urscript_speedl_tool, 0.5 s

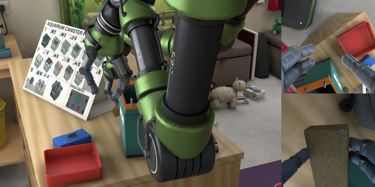R -60 598 1300, 28 96 -8, 91 -29 -29, 53, tips 0 -35 145, 12 36 147, -12 36 147. L -86 382 893, -1 100 0, -93 0 36, 40, tips 0 30 146, 12 -28 146, -12 -28 147. Base. Camera 672, -1 40 92, 100 2 0

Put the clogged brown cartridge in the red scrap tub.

speedl(in_tool([-0.051, -0.046, -0.024, 0.15, 0.01, 0.08]), a=5) # right
rq_move(178) # right
set_thumb([0.000, 0.000, 0.000]) # right
set_index([0.000, 0.000, 0.000]) # right
set_middle([0.000, 0.000, 0.000]) # right
speedl(in_tool([0.000, 0.000, 0.000, 0.00, 0.00, 0.00]), a=5) # left
rq_move(173) # left
set_thumb([0.000, 0.000, 0.000]) # left
set_index([0.000, 0.000, 0.000]) # left
set_middle([0.000, 0.000, 0.000]) # left
set_base([0.000, 0.000, 0.000])
